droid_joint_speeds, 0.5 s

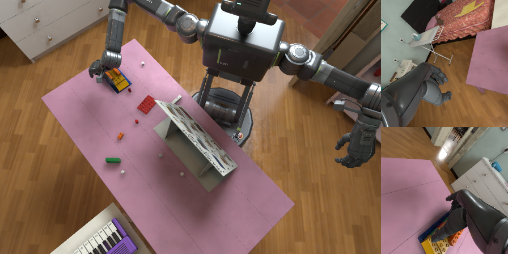R joints 74 109 -92 119 48 -77 112, 251 -609 89, 0 1 -100, 1 -100 -1, 71, tips 15 -12 123, 15 104 124, 6 43 74, -10 40 66, -21 39 59. L joints 94 80 -39 112 81 -108 39, 389 428 409, 0 0 -100, -97 -25 0, 26, tips 15 -26 124, 21 -67 126, 4 -67 125, -12 -68 122, -28 -70 109. Torso joints 220. Base. Camera 776 15 1223, -35 -10 -93, -33 94 3

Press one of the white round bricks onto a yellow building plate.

[-0.05, -0.33, 0.17, -0.20, -0.06, 0.42, -0.77, 0.26, 0.000, 0.000, 0.000, 0.000, 0.000, 0.000, 0.000, 0.000, 0.000, 0.000, 0.000, 0.000, 0.000, 0.000, 0.000, 0.00, 0.00, 0.00, 0.00, 0.00, 0.00, 0.00, 0.73, 0.000, 0.000, 0.000, 0.000, 0.000, 0.000, 0.000, 0.000, 0.000, 0.000, 0.000, 0.000, 0.000, 0.000, 0.000, 0.000, 0.000, 0.000, 0.000]
